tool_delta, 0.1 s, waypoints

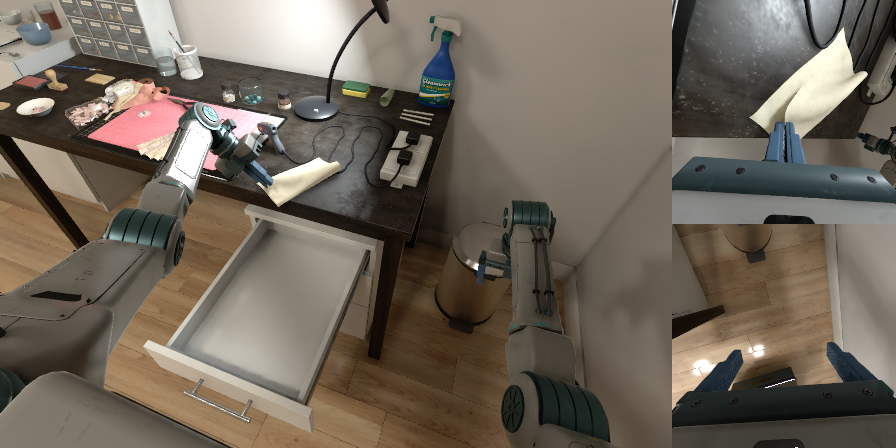R 394 702 472, 14 99 -7, 86 -16 -48, 110. L -176 596 720, 62 79 -3, 79 -62 -3, 2. Head 21 46. Camera 1371, 0 72 69, 100 0 0

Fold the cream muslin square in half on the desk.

R500501500 L500501500500501500499 E502501
